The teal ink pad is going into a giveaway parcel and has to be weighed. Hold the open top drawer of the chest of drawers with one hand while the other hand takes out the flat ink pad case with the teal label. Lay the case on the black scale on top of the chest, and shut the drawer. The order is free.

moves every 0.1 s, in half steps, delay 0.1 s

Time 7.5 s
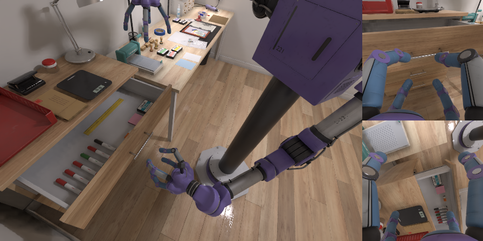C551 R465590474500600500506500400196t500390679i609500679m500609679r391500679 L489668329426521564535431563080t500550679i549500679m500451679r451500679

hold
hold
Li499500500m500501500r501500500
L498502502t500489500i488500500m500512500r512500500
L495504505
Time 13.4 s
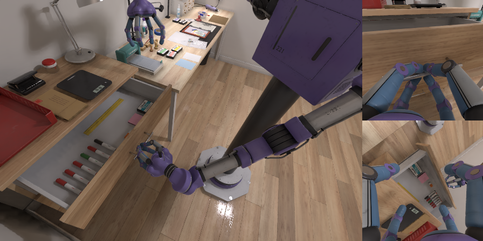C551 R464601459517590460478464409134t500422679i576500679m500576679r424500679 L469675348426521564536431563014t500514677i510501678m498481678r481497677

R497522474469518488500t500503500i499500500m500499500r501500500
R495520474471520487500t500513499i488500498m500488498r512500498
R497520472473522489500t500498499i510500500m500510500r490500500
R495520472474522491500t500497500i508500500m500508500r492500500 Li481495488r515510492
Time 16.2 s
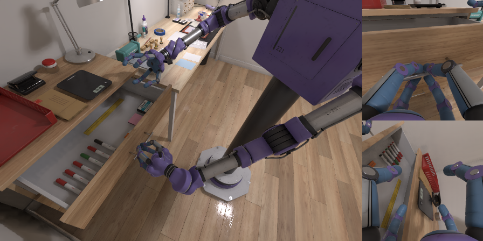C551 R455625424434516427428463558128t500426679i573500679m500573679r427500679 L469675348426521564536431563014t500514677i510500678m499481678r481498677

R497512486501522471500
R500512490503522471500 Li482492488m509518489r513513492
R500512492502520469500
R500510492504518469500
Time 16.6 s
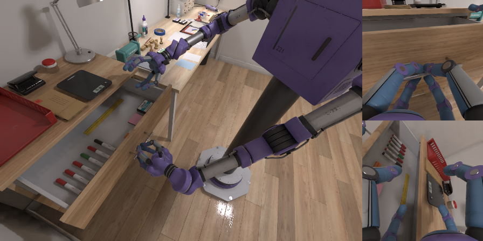C551 R454629421427531439432478570128t500426679i573500679m500573679r427500679 L469675348426521564536431563014t500514677i510500678m499481678r481498677

R500512492506518468500
R502514491506516468500
R504514491506514466500
R503518493506512466500
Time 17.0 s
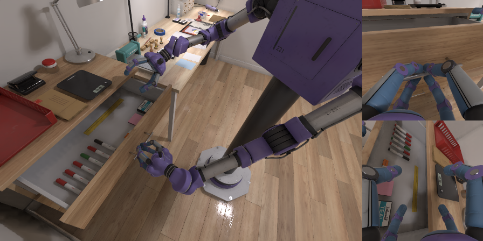C551 R454632420429549449438491578128t500426679i574500679m500573679r427500679 L469675348426521564536431563014t500514677i510500678m499481678r481498677

R502520491505508464500
R500522492505508464500
R500524492503506465500
R500526492503506463500
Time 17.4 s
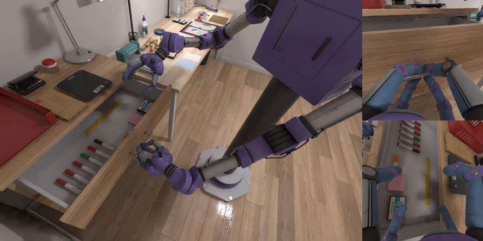C551 R455637418441568456443504582128t500426679i574500679m500573679r427500679 L469675348426521564536431563014t500514677i510500678m499481678r481498677

R499528494503506463500
R497528494501508463500
R497528496502508465500
R497524494502506469500
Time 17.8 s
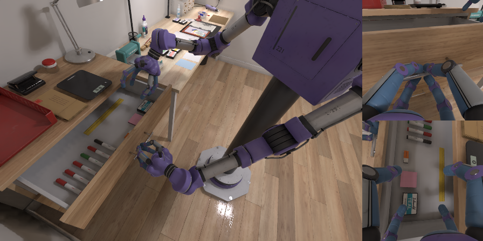C551 R456643417459581459450518585128t500426679i574500679m500573679r427500679 L469675348426521564536431563014t500514677i510500678m499481678r481498677

R499520496503504471500 Lt500489493i482491488m510518489r513513493
R500516498501504475500
R500512498501504482500
R501508496501502485500
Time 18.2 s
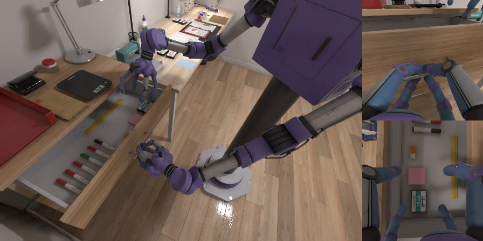C551 R456648416476589461458527586128t500426679i574500679m500573679r427500679 L469675348426521564536431563014t500514677i510500678m499481678r481498677

R501504496502500489500
hold
hold
hold
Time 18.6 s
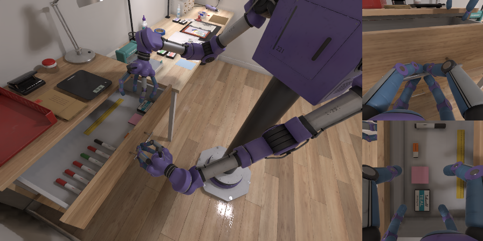C551 R456649416483591461460530587128t500426679i574500679m500573679r427500679 L469675348426521564536431563014t500514677i510500678m499481678r481498677

hold
R502506500t500503500i495500500m500495500r505500500
R502512502t500514499i480500498m500480498r520500498
R502520502t500505500i493500500m500493500r507500500
R501526504t500517497i477500496m500477496r523500496
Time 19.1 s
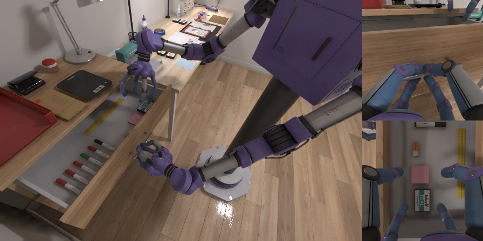C551 R456651416483591462461529587109t500435679i563500678m500563678r437500678 L469675348426521564536431563014t500514677i510500678m499481678r481498677

R503534504t500496500i508500501m500508501r492500501
R505540505
R505544505500502500500
R503546506
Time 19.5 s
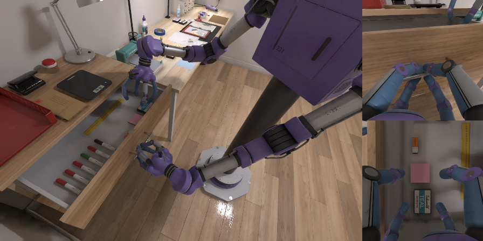C551 R457659417483591462461529587113t500433678i566500679m500566679r434500679 L469675348426521564536431563014t500514677i510500678m499481678r481498677

R503544506 Li482490488m509519488
R503542507
R505538505
R503534506
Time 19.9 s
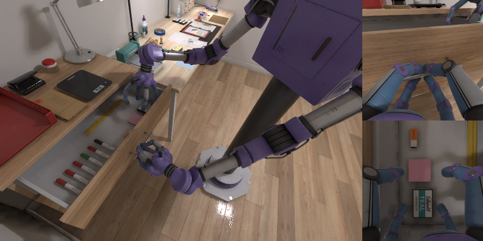C551 R458668418483591462461530587117t500432678i569500679m500569679r431500679 L469675348426521564536431563014t500514677i510500678m499481678r481498677

R503528504
R503522504
R502516502
R500510502
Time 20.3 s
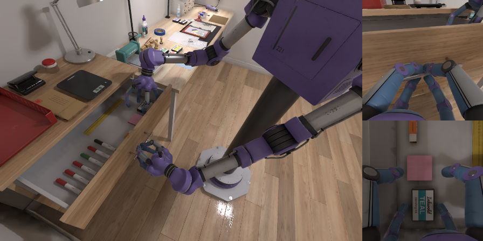C551 R458674419483591462461529587117t500432678i569500679m500569679r431500679 L469675348426521564536431563014t500514677i510500678m499481678r481498677

hold
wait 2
R500500500
R500502500
R500504500
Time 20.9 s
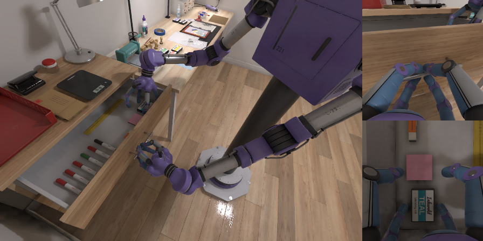C551 R458675419483591462461529587117t500432678i569500679m500569679r431500679 L469675348426521564536431563014t500514677i510500678m499481678r481498677

R500506502
R500508502
R500510502
R502510502
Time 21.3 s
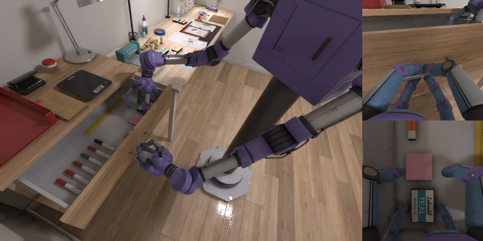C551 R458677419483591462461529587117t500432678i569500679m500569679r431500679 L469675348426521564536431563014t500514677i510500678m499481678r481498677

R502512502
R500512502
R500510502
R500506500
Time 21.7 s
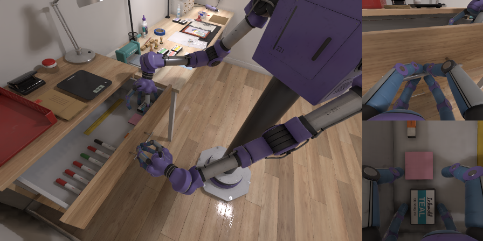C551 R458679420483591462461529587117t500432678i569500679m500569679r431500679 L469675348426521564536431563014t500514677i510500678m499481678r481498677

R500504500
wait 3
Rm500496500r504500500
hold
Rm500496500r504500500
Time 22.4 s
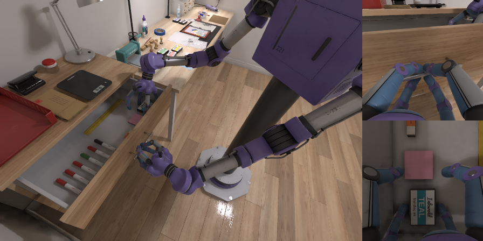C551 R458680420483591462461529587117t500432678i569500679m500568679r432500679 L469675348426521564536431563014t500514677i510500678m499481678r481498677

Rm500496500r504500500
Rm500496501r504500501
Rm500496501r504500501
Rm500496500r504500500 Lt501489494r512513494
Rm500495500r505500500 Lt501489494
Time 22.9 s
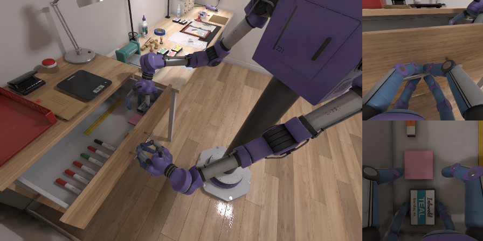C551 R458680420483591462461529587110t500432678i569500679m500561680r439500680 L469675348426521564536431563014t500514677i510500678m499481678r481498677

Rm500495500r505500500 Lt501489494r512513493
Rm500495500r505500500 Lt501489493
Rm499496500r504501500 Lt501489493
Rm498497500r503502500 Lt501489494m508519488
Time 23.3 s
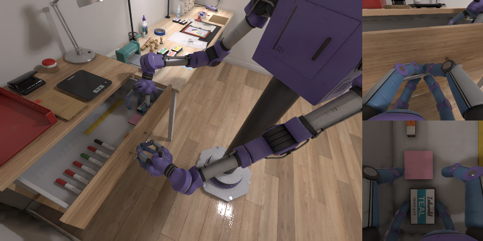C551 R458680420483591462461529587107t500432678i569500679m501558680r441499680 L469675348426521564536431563014t500514677i510500678m499481678r481497677

Lt501489494
Lt501489494
Lt501489493
Lt501489493
Lt501489494
Lt501489494
R500498500 Lt501489494
R500494500 Lt501489493
